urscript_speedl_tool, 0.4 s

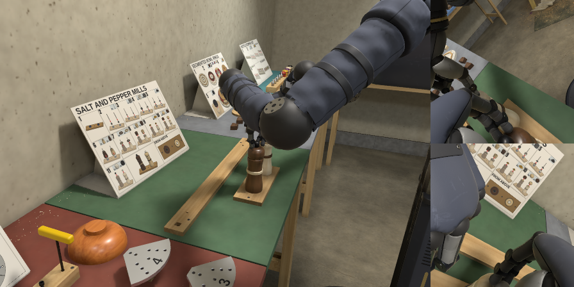R 173 403 1067, 0 100 0, -86 0 51, 9, tips 15 34 124, 23 54 125, 6 62 125, -10 43 56, -22 41 51. L 129 404 954, 0 100 0, -68 0 -74, 22, tips 13 -28 124, 24 -66 126, 6 -63 125, -10 -41 60, -22 -41 55. Base. Camera 579, 1 39 92, 100 -2 0

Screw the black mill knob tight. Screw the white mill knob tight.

speedl(in_tool([0.000, 0.000, 0.000, 0.00, 0.00, 0.00]), a=5) # right
rq_move(255) # right
set_thumb([-0.001, -0.010, 0.002]) # right
set_index([-0.001, 0.003, 0.003]) # right
set_middle([0.001, 0.006, 0.003]) # right
set_ring([0.000, -0.005, 0.010]) # right
set_little([0.000, -0.001, 0.008]) # right
speedl(in_tool([0.000, 0.000, -0.062, 0.00, 0.00, 0.00]), a=5) # left
rq_move(199) # left
set_thumb([0.000, 0.000, 0.000]) # left
set_index([0.000, 0.005, 0.000]) # left
set_middle([0.000, 0.000, 0.000]) # left
set_ring([0.000, 0.000, 0.008]) # left
set_little([0.000, 0.000, 0.004]) # left
set_base([0.000, 0.000, 0.000])
